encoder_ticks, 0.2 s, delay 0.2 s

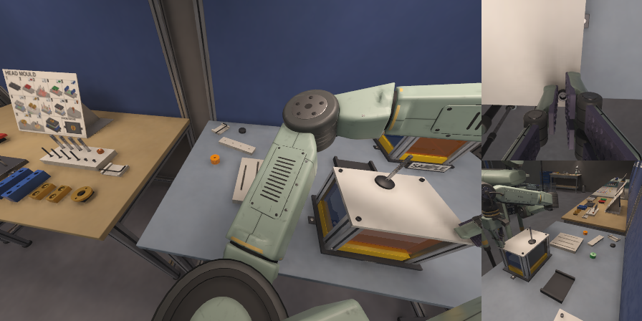R joints 38 112 73 94 67 104 -114, 235 -487 186, 1 0 -100, -39 -92 0, 7. Torso joints 619. Base. Camera 235 -22 501, 69 -19 -70, -27 -96 0
2476,3321,2881,3114,2808,3233,748,7,619,0,0,2048

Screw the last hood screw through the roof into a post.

2493,3279,2845,3110,2842,3275,1377,7,619,0,0,2048
